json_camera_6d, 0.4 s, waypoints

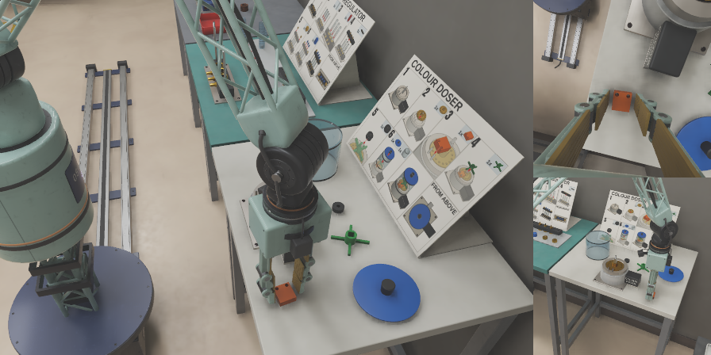R 35 218 875, -1 73 68, 92 -26 29, 51. Base. Camera 786, 1 -73 -68
{"arm": {"position": [0.035, 0.218, 0.875], "rotation": [-0.386, -0.631, 0.673, 0.922, -0.255, 0.290], "gripper": 0.051}, "base": [0.000, 0.000, 0.000]}

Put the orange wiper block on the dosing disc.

{"arm": {"position": [0.035, 0.220, 0.878], "rotation": [-0.386, -0.628, 0.675, 0.922, -0.257, 0.288], "gripper": 0.051}, "base": [0.000, 0.000, 0.000]}
